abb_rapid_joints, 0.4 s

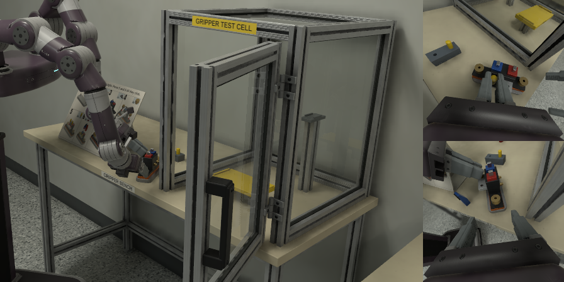R joints 8 84 20 61 75 54 20, 483 -72 61, 7 78 -62, 100 -9 0, 76. L joints -28 43 88 43 -146 47 -4, 470 77 81, 78 6 -63, 7 -100 0, 14. Torso joints 900. Base. Camera 965 -1600 711, -13 94 -32, 99 16 4
T_ROB_R: MoveAbsJ [8.1,83.6,19.7,60.8,75.0,54.4,19.7], vmax, fine, tool0;
T_ROB_R: g_MoveTo 75.6;
T_ROB_L: MoveAbsJ [-27.7,43.5,88.1,42.9,-145.6,46.6,-4.2], vmax, fine, tool0;
T_ROB_L: g_MoveTo 13.5;
Set_torso [900.3];
Set_base [0.0,0.0,0.0];

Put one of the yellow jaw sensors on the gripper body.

T_ROB_R: MoveAbsJ [8.1,83.6,19.9,60.9,75.3,54.3,19.2], vmax, fine, tool0;
T_ROB_R: g_MoveTo 76.1;
T_ROB_L: MoveAbsJ [-27.6,42.3,87.2,45.3,-146.1,46.4,-3.9], vmax, fine, tool0;
T_ROB_L: g_MoveTo 0.0;
Set_torso [902.5];
Set_base [-0.1,0.0,0.0];
